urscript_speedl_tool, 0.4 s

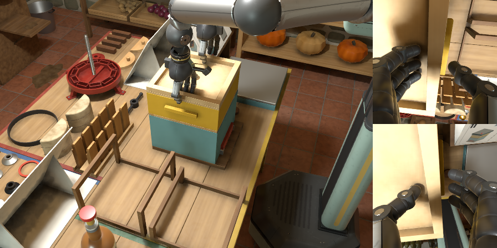R 74 764 1177, 3 100 5, 37 -6 93, 40, tips 0 -30 145, 23 28 146, 0 28 147, -23 28 147. L -17 768 950, 2 100 7, -38 8 -92, 40, tips 0 29 145, 23 -29 146, 0 -28 147, -23 -28 147. Base. Camera 1084, 0 69 72, 100 1 0

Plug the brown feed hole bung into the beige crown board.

speedl(in_tool([-0.001, -0.001, -0.003, 0.00, 0.00, 0.00]), a=5) # right
rq_move(172) # right
set_thumb([0.000, 0.000, 0.000]) # right
set_index([0.000, 0.003, 0.003]) # right
set_middle([0.000, 0.000, 0.000]) # right
set_ring([0.000, 0.000, 0.000]) # right
speedl(in_tool([0.002, 0.001, -0.001, 0.00, 0.00, 0.00]), a=5) # left
rq_move(171) # left
set_thumb([0.000, 0.000, 0.000]) # left
set_index([0.000, 0.000, 0.000]) # left
set_middle([0.000, 0.000, 0.000]) # left
set_ring([0.000, 0.000, 0.000]) # left
set_base([0.000, 0.000, 0.000])
